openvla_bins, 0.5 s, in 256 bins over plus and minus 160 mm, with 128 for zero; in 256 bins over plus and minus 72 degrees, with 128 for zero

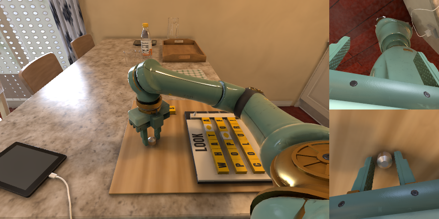R -42 92 513, 0 81 59, 79 -36 50, 35. L -294 108 4, 0 81 59, 71 -41 57, 110. Base. Head -45 36. Camera 404, 0 -81 -59

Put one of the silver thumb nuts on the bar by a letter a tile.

134 123 128 128 125 126 0 128 128 128 128 128 128 255 128 128 128 128 128
